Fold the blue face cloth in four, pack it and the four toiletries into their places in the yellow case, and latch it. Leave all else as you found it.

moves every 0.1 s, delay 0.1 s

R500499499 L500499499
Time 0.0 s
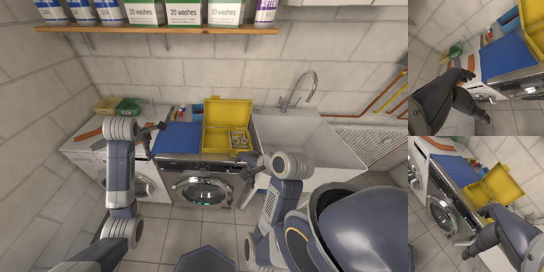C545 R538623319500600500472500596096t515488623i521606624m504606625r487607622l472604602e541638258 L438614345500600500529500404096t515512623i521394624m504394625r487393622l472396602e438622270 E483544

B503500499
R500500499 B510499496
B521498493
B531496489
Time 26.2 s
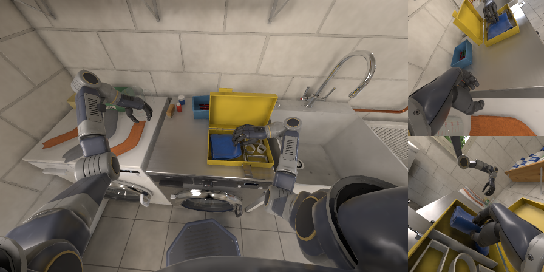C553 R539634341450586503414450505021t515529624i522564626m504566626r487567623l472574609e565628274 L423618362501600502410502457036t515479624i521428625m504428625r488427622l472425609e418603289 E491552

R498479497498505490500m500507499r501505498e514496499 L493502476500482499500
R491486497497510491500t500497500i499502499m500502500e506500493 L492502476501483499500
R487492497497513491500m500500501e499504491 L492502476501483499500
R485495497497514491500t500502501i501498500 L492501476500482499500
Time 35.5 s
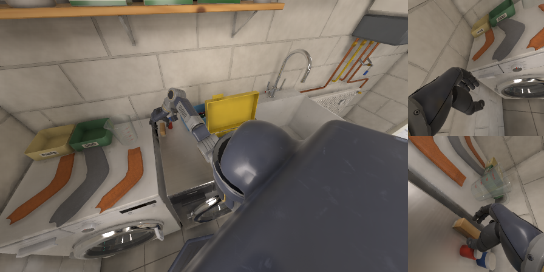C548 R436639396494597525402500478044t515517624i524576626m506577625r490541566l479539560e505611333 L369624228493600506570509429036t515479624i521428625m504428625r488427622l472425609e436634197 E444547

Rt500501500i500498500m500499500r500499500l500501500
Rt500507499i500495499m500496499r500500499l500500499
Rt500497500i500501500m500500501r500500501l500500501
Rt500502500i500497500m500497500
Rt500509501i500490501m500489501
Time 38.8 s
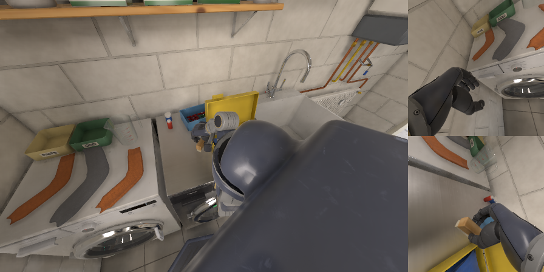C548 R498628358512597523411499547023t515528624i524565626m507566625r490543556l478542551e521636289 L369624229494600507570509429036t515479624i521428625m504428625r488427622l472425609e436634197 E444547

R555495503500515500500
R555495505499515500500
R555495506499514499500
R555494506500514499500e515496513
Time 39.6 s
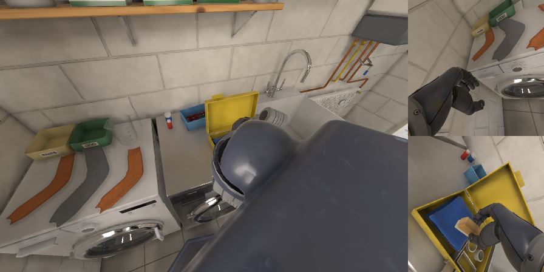C548 R546624361520597515440500580023t515528624i524565626m507566625r490543556l478542551e529634296 L369624229493600507570509429036t515479624i521428625m504428625r488427622l472425609e436634197 E444547

R551497504500516499500
R547500504500517499500
R538509503500514500500e501499503
R527518502501510500500e493503497
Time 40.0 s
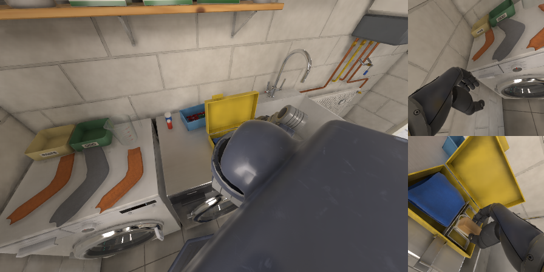C548 R567624363523597510461500592023t515528624i524565626m507566625r490543556l478542551e535631300 L369624229493600507570509429036t515479624i521428625m504428625r488427622l472425609e436634197 E444547

R514523500501505499500
R504522499500502499500
R500515499
R499507499
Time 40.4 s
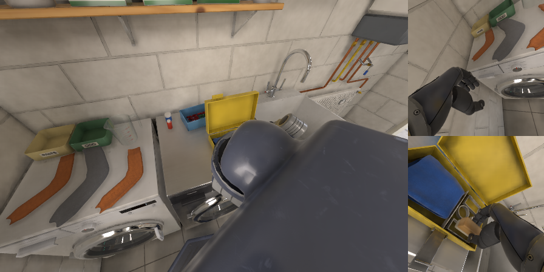C548 R573633363524597508467500595023t515528624i524565626m507566625r490543556l478542551e532633298 L369624229494600506570509429036t515479624i521428625m504428625r488427622l472425609e436634197 E444547

hold
hold
hold
R500501498501501500500
R501504497502501500500
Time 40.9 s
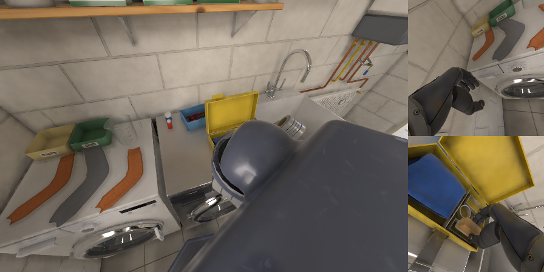C548 R573634363524597508467500595023t515528624i524565626m507566625r490543556l478542551e531633297 L369624229493600506570509429036t515479624i521428625m504428625r488427622l472425609e436634197 E444547

R501506497e491502497
R500506498501500500500e491502499
R500507499
R501507499
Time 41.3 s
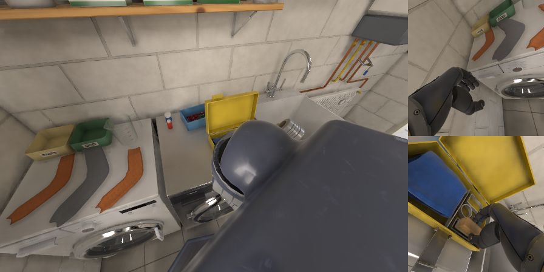C548 R573636363524596510468498595023t515528624i524565626m507566625r490543556l478542551e528634295 L369624229493600506570509429036t515479624i521428625m504428625r488427622l472425609e436634197 E444547

R501505499
R500503499
hold
hold
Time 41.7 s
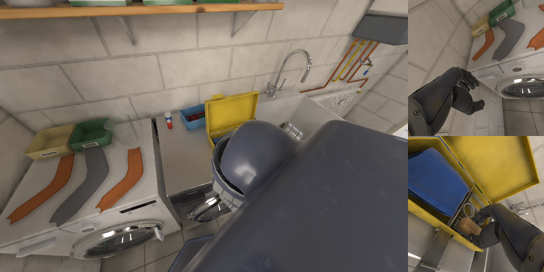C548 R573639363524596510468498595023t515528624i524565626m507566625r490543556l478542551e527635294 L369624229493600506570509429036t515479624i521428625m504428625r488427622l472425609e436634197 E444547

hold
Rt501510498i499495499m500495499
Rt499500500i500499500m500499500
Rt500498500i500502500m500501500
Rt500498500i500503500m500503500
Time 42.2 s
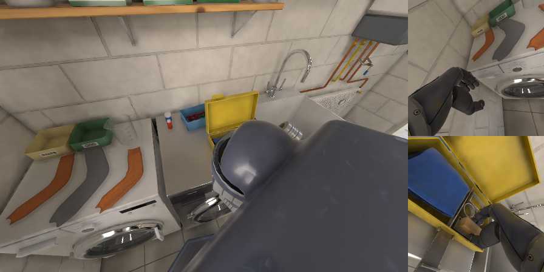C548 R573639363524596510468498595024t515527625i524566626m507566626r490543556l478542551e527635294 L369624229493600506570509429036t515479624i521428625m504428625r488427622l472425609e436634197 E444547

Rt500497500i500504500m500504500
Rt500494500i500506500m500506500r500499502l500499501
Rr501496504l501497503
Rr500499505l500499504
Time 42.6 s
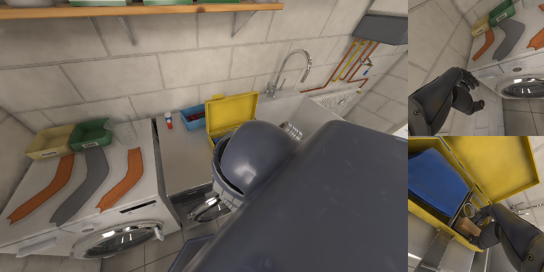C548 R573639363524596510468498595031t515524625i524570626m507570626r490543556l478542551e527635294 L369624229493600506570509429036t515479624i521428625m504428625r488427622l472425609e436634197 E444547

R501500498t500495500r500499503l500499503
Rt501494500r500501505l501500506
hold
Rt501493500
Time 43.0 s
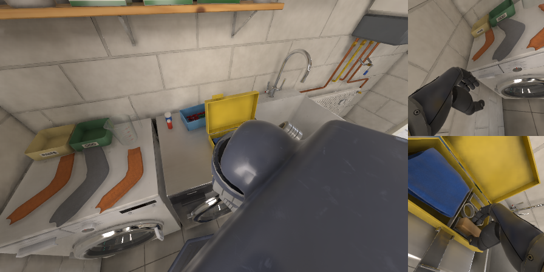C548 R573639363525596510468498595035t515523624i524573626m507573626r490541561l478539556e527635294 L369624229493600506570509429036t515479624i521428625m504428625r488427622l472425609e436634197 E444547

R500493498r500500502
R499481498t500493501
R488475498r500499501
R470479498500501501500t500502500r500499501
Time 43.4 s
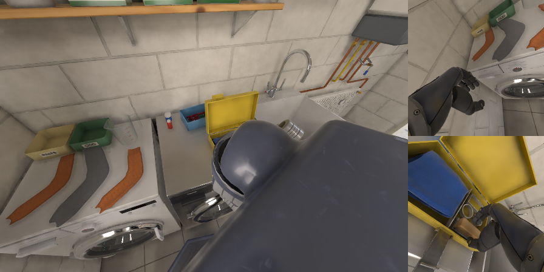C548 R572634362525596510468498595042t515517624i524573626m507573626r490541565l479539559e528634296 L369624229493600506570509429036t515479624i521428625m504428625r488427622l472425609e436634197 E444547

R456485498t500504500
R450488497499501501500t500504500
R448489498499501501500
R448491500500501502500
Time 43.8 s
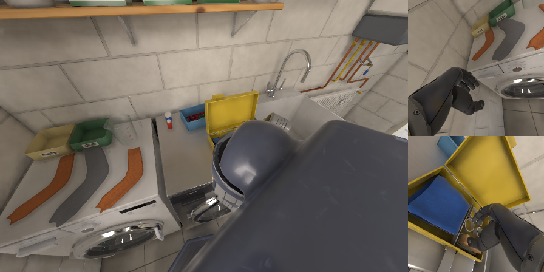C548 R555628362524597509470498595039t515519624i524573626m507573626r490540566l479539559e524635294 L369624229493600506570509429036t515479624i521428625m504428625r488427622l472425609e436634197 E444547

R449493502500502503500
R449495503499502503500
R448496505499502503500
R447496506499502503500
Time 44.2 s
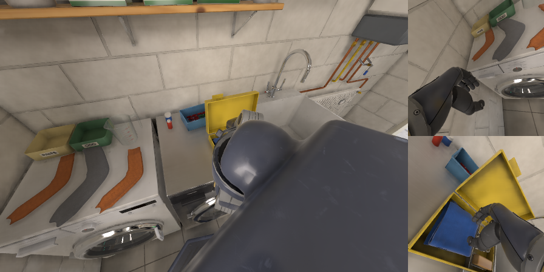C548 R529625363521598507473499596038t515520624i524573626m507573626r490540566l479539559e519636292 L369624229493600506570509429036t515479624i521428625m504428625r488427622l472425609e436634197 E444547

R448496506499502502500
R449497506499502502500
R449497508500502503500
R450497511500502503500
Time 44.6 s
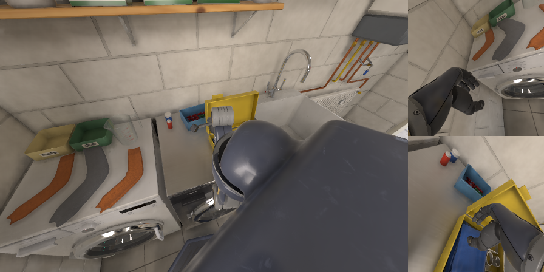C548 R509624366519598506475499597038t515520624i524573626m507573626r490540566l479539559e517635295 L369624229493600506570509429036t515479624i521428625m504428625r488427622l472425609e436634197 E444547

R452499517499503503500
R454501523499503503500e490490527
R457502529500503504500
R462503534500503504500
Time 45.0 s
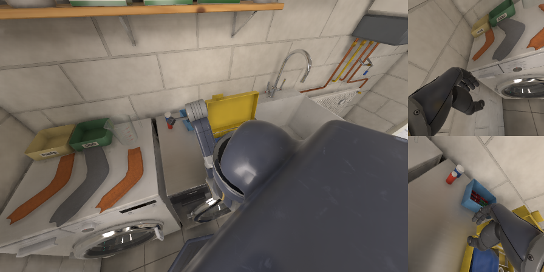C548 R487623374515599504480499598038t515520624i524573626m507573626r490540566l479539559e513632306 L369624229493600507570509429036t515479624i521428625m504428625r488427622l472425609e436634197 E444547

R465503537500502504500
R467504539500502504500
R468505540500503504500
R468504541500503504500
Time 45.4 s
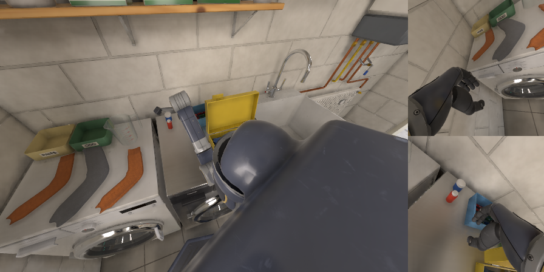C548 R471625390510599502484500599038t515520624i524573626m507573626r490540566l479539559e506625317 L369624228493600507570509429036t515479624i521428625m504428625r488427622l472425609e436634197 E444547

R469503539500503504500
R471502536500503504500
R472501533500502503500
R472500532501502503500
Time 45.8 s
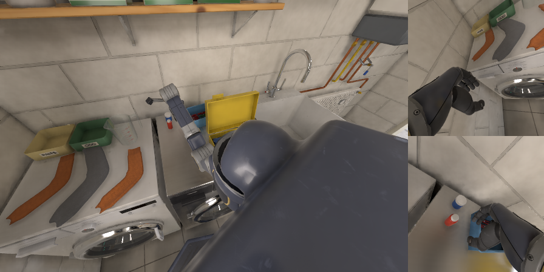C548 R457627407506600500489501599038t515520624i524573626m507573626r490540566l479539559e498615327 L369624228493600506570509429036t515479624i521428625m504428625r488427622l472425609e436634197 E444547

R472500531501502503500
R472500530501502503500
R477502525501502503500
R485508516
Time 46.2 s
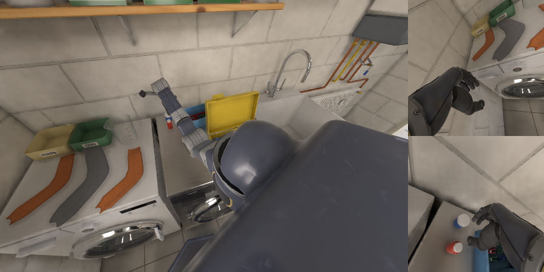C548 R444628421502600500492500600038t515520624i524573626m507573626r490540566l479539559e490602335 L369624228493600506570509429036t515479624i521428625m504428625r488427622l472425609e436634197 E444547

R493510508500500502500
R497506503
R500502501
hold
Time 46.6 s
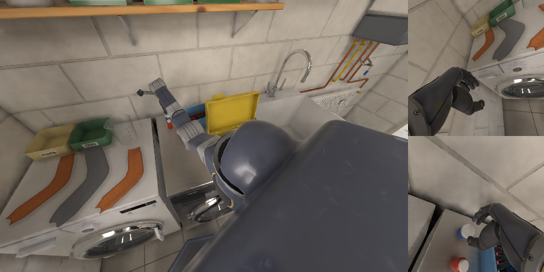C548 R439631426500600499493501600038t515520624i524573626m507573626r490540566l479539559e487596337 L369624228493600506570509429036t515479624i521428625m504428625r488427622l472425609e436634197 E444547

hold
hold
R500502499t500496500i500504500m500504500
R500506500501501500500t500492500i500508500m500508500
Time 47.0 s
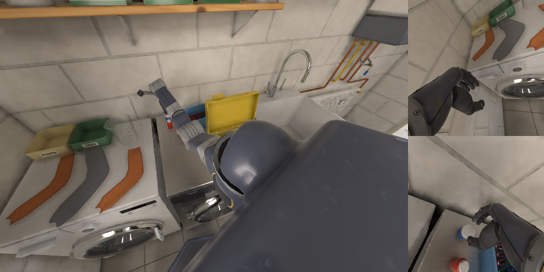C548 R439631426500600500493500600038t515520624i524573626m507573626r490540566l479539559e487596337 L369624228493600506570509429036t515479624i521428625m504428625r488427622l472425609e436634197 E444547

R500510500
R500512499500500500500t500495500
R500514499
R501515499
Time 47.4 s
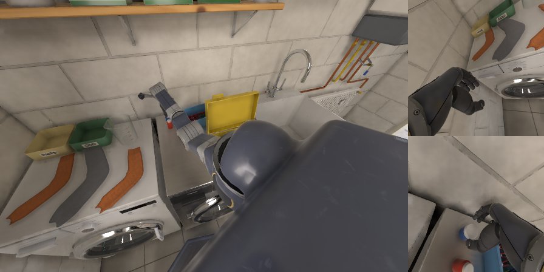C548 R439637426500600500493500600053t515513624i524581626m507581626r490540566l479539559e486597336 L369624228493600506570509429036t515479624i521428625m504428625r488427622l472425609e436634197 E444547

R501510499
hold
hold
hold
hold
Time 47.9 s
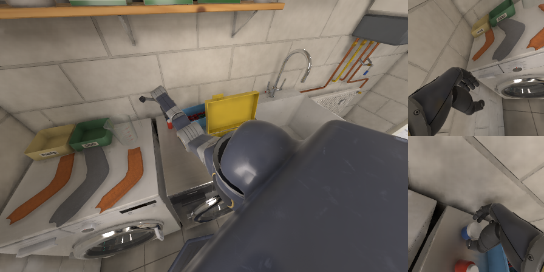C548 R439640426500600500493500600054t515512624i524581626m507581626r490540566l479539559e487597336 L369624228493600506570509429036t515479624i521428625m504428625r488427622l472425609e436634197 E444547

Rt500506500i500496500m499495500
Rt500513500i500488500m499487500
Rt500513500i500487500m500487500
Rt500511500i500488500m500488500
Rt500498500i500496500m500499499
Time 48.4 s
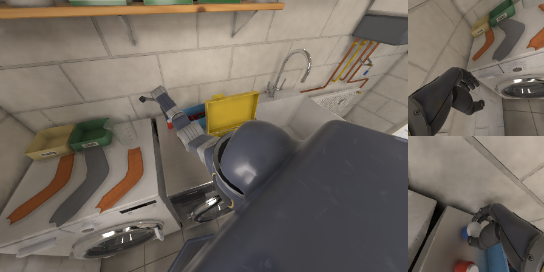C548 R439640427500600500493500600035t515520625i524570626m506572627r490540566l479539559e487597336 L369624228493600506570509429036t515479624i521428625m504428625r488427622l472425609e436634197 E444547

Rt500507498i499497498m500495497r500500499
R501500498t501515496i499495498m500493496r500500497l500500498
Rt502521495i499493498m500491497
Rr500500497l500500497
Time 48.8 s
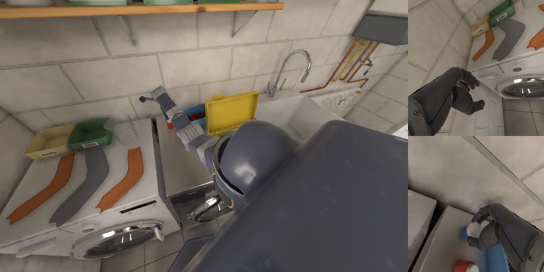C548 R439640426500600500493500600034t515521624i524569625m506571625r490540564l479540558e487597336 L369624228493600506570509429036t515479624i521428625m504428625r488427622l472425609e436634197 E444547

Ri499492498m500490497r500500497
Rt501518496l501501498
Rr500500497l501501498
hold
Rt500513498i499495499m499492498r500500497l500500498
Rl500500498
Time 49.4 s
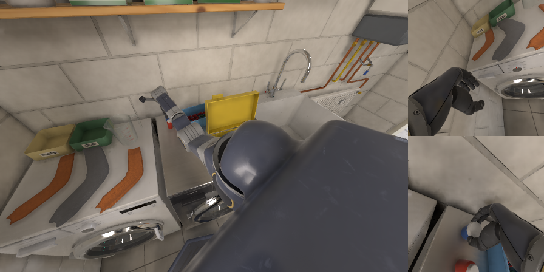C548 R439640426500600500493500600034t516521624i524569625m507571626r491540560l479540554e487598336 L369624228493600506570509429036t515479624i521428625m504428625r488427622l472425609e436634197 E444547

R501491499r499501498l500500498
R501478499m500493498l500501498
R501464497
R503453493r500501499l500501499
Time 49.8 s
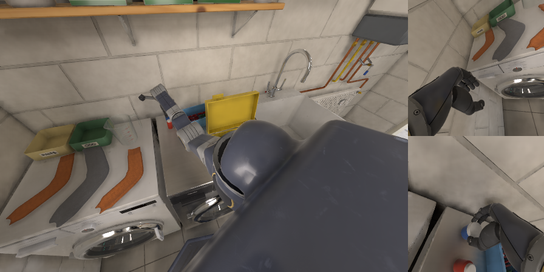C548 R439634426500600500493500600034t515521625i524569625m506571626r490541557l479541552e486596336 L369624228493600506570509429036t515479624i521428625m504428625r488427622l472425609e436634196 E444547

R508457482t501515497i499494499m500492498r500501499
R514472467t501517496i499493498m500491497e512521493
R519488455t501519495i499492498m500490497r500501499
R522496450r500501499
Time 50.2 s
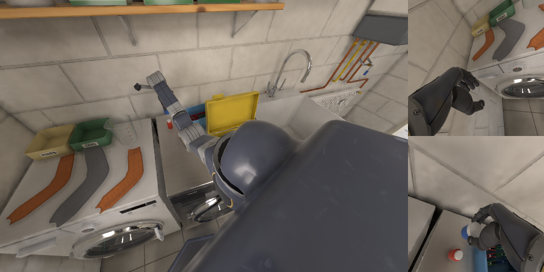C548 R442620419500600501493499600034t515521625i524569625m506571626r490542556l478542551e489600335 L369624228494600506570509429036t515479624i521428625m504428625r488427622l472425609e436634197 E444547

R523501449
R523503449t501518496
R522504449
R522505448
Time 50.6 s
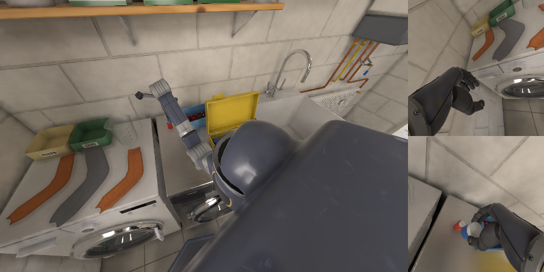C548 R451619398499600501493499600034t515521624i524569625m506571626r490543556l478542551e496616325 L369624228494600506570509429036t515479624i521428625m504428625r488427622l472425609e436634197 E444547

R523504448
R524503449
R527503451
R532505455
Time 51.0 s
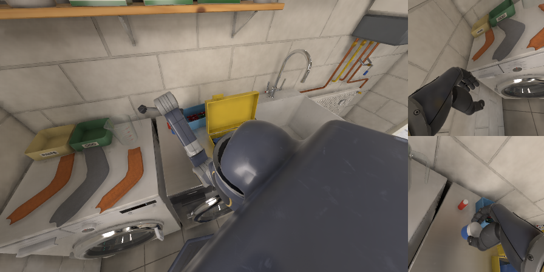C548 R462621373499600501493499600034t515521624i524569625m506571626r490543556l478542551e504629309 L369624228494600506570509429036t515479624i521428625m504428625r488427622l472425609e436634197 E444547

R539505463
R547505475
R553504489
R555503501
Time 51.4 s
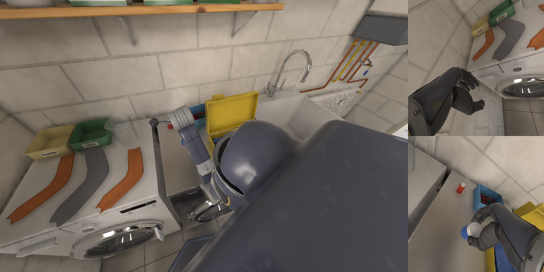C548 R477623360499600501493499600034t515521624i524569625m506571626r490543556l478542551e510634299 L369624229494600507570509429036t515479624i521428625m504428625r488427622l472425609e436634197 E444547

R554503508
R554503510
R554502510
R554502510
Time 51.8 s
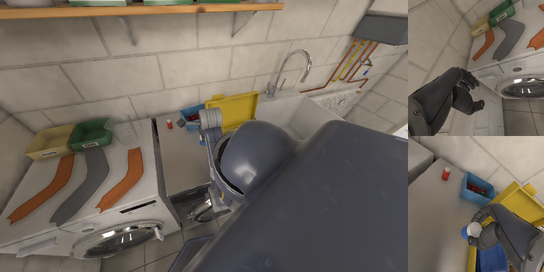C548 R500624362500600500493500600034t515521624i524569625m506571626r490543556l478542551e515635294 L369624229494600507570509429036t515479624i521428625m504428625r488427622l472425609e436634197 E444547

R554502510
R554501511e511497511
R553501511e513496514
R553502511
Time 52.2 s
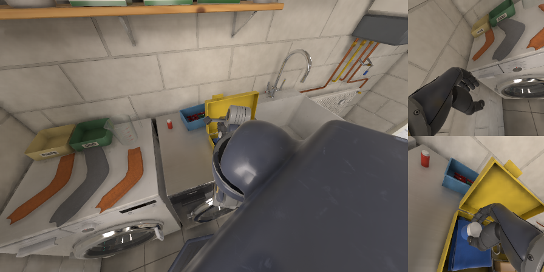C548 R524625367500600500493500600034t515521624i525569625m506571626r490543556l478542551e519635297 L369624229493600507570509429036t515479624i521428625m504428625r488427622l472425609e436634197 E444547

R553503511
R553502510
R549502509
R542504508
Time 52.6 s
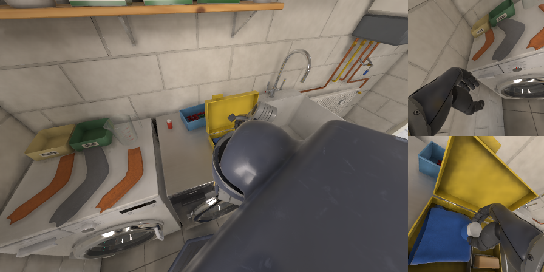C548 R550627372500600500493500600034t515521624i525569625m506571626r490543556l478542551e527631306 L369624229494600507570509429036t515479624i521428625m504428625r488427622l472425609e436634197 E444547

R531507506
R520511503
R511512501
R505507500
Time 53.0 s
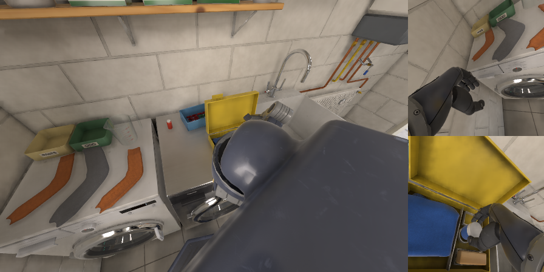C548 R561630375500600500493500600034t515521624i525569625m506571626r490543556l478542551e529630307 L369624229493600506570509429036t515479624i521428625m504428625r488427622l472425609e436634197 E444547

R502502499
hold
hold
R500499499
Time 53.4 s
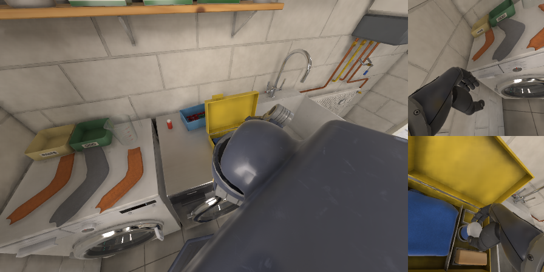C548 R562632375500600500493500600034t515521624i525569625m506571626r490543556l478542551e529630306 L369624229493600506570509429036t515479624i521428625m504428625r488427622l472425609e436634197 E444547

hold
R500500499
R499502498501500499500
R498504498501500498500
R499504498
R500505499
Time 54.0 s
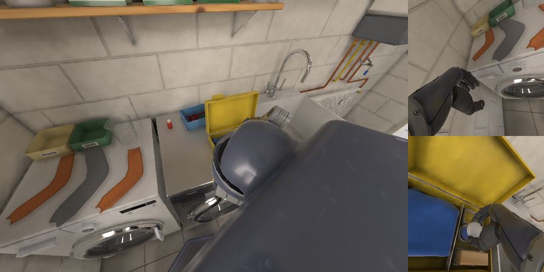C548 R562634375502600501493499600034t515521624i525569625m506571626r490543556l478542551e528631304 L369624229493600506570509429036t515479624i521428625m504428625r488427622l472425609e436634197 E444547

R501506499
R500507499
R500507499
R500506498
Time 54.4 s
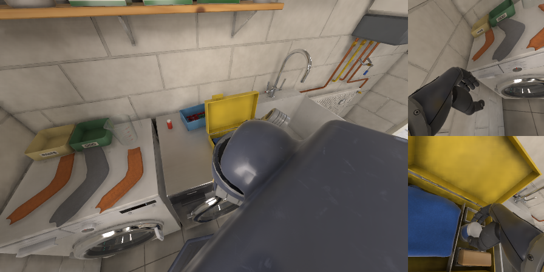C548 R562637375502600501493499600034t515521624i525569625m506571626r490543556l478542551e527632303 L369624229493600506570509429036t515479624i521428625m504428625r488427622l472425609e436634197 E444547

hold
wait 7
Rt501515497m500492498
Rt500506499i499497499m500496499
Rt500499500i500501500m500501500
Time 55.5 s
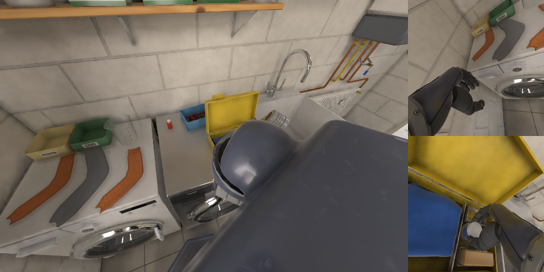C548 R562638375502600501493499600034t515521624i525569625m506572626r490543556l478542551e526632302 L369624229493600506570509429036t515479624i521428625m504428625r488427622l472425609e436634197 E444547

Rt500498500i500502500m500502500
Rt500497500i500503500m500503500
Rt500497500i500504500m500504500
Rt500491500i500511500m500509500r500500503l500498502
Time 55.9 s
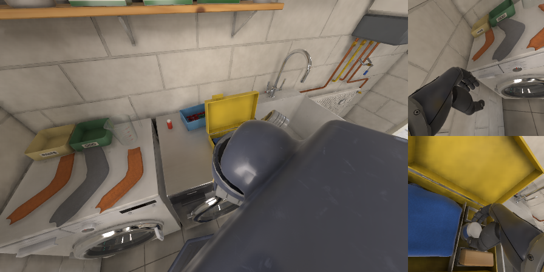C548 R562638375502600501493499600039t515519624i525571625m506574626r490543556l478542551e526632302 L369624229493600506570509429036t515479624i521428625m504428625r488427622l472425609e436634197 E444547

Ri500511500m500509499r500499504l501497503
Ri499508500m500506499r500498507l500498505
Rt500498500
Rr500500504
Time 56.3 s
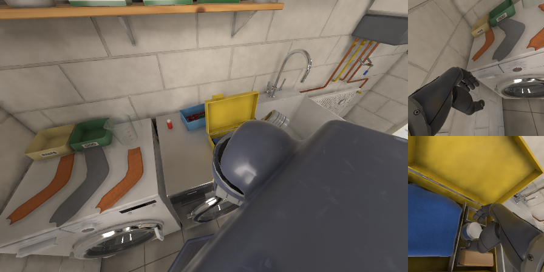C548 R562638375502600501493499600057t515511624i524582625m506583625r490541560l479539554e526632302 L369624229493600506570509429036t515479624i521428625m504428625r488427622l472425609e436634197 E444547

Rr500500502l501500502
R501499499r500500502
R500489499l501500502
R497477498r500500502l500500502
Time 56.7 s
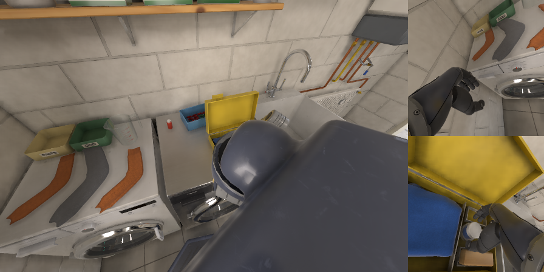C548 R562638375502600501493499600058t515510625i524583625m506583625r490541565l479539558e526632302 L369624229493600506570509429036t515479624i521428625m504428625r488427622l472425609e436634197 E444547

R482475494r500499501
R466481490
R455487487
R450490486
